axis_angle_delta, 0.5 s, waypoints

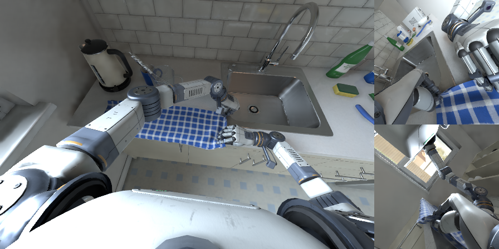R 320 -112 940, 0 78 -62, 0 62 78, 0, tips 15 37 125, 22 49 125, 4 46 125, -13 47 122, -27 49 109. L 473 -151 928, 1 0 -100, -16 99 0, 0, tips 15 -35 124, 19 -49 125, 4 -48 126, -13 -47 122, -28 -49 109. Head 7 61. Camera 104 8 1466, 47 6 -88, 12 -99 0

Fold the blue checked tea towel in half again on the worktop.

right position: 0.2 -1.4 3.6; rotation: -0.99 0.11 -0.09 5.6; thumb: 0.3 3.0 -1.3; index: -0.3 -1.5 -0.7; middle: 0.1 -0.6 -0.3; ring: 0.0 0.0 0.0; little: 0.0 0.0 0.0
left position: -0.1 0.0 4.6; rotation: -0.95 -0.15 -0.28 1.8; thumb: 0.3 -2.4 -0.9; index: 0.0 1.3 -0.5; middle: 0.1 0.8 -0.4; ring: 0.0 0.0 0.0; little: 0.0 0.0 0.0
